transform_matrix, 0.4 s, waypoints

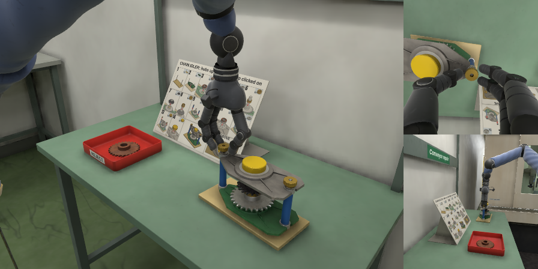R 296 -719 161, 0 0 -100, 62 78 0, 32, tips 0 -28 176, 15 26 178, -15 27 177. Base. Camera -477 -731 562, 90 8 -44, 9 -100 0
matrix: -0.785 0.620 -0.002 0.296 0.620 0.785 -0.004 -0.719 -0.001 -0.004 -1.000 0.161; gripper: 0.032; thumb: 0.000 -0.028 0.176; index: 0.015 0.026 0.178; middle: -0.015 0.027 0.177
base: 0.000 0.000 0.000

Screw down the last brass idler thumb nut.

matrix: -0.996 -0.092 -0.001 0.297 -0.092 0.996 -0.002 -0.719 0.002 -0.002 -1.000 0.160; gripper: 0.033; index: 0.015 0.027 0.178
